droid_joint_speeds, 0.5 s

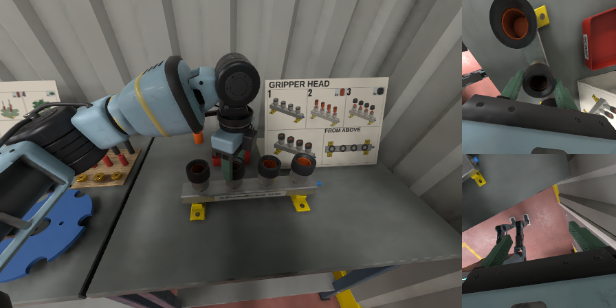R joints 36 117 25 115 -51 105 -145, 331 -397 310, 0 0 -100, 0 -100 0, 110. L joints 119 16 -75 93 91 -105 146, 495 36 140, 0 0 -100, 94 -35 0, 56. Torso joints 377. Base. Head 7 41. Camera 208 10 437, 74 9 -66, 12 -99 0

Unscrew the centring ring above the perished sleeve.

[0.01, 0.00, 0.01, -0.01, 0.01, 0.01, 0.00, 0.00, 0.04, 0.01, -0.03, 0.00, 0.04, 0.02, 0.12, 0.56, -0.004, 0.000, 0.000, 0.000, 0.00, 0.00]
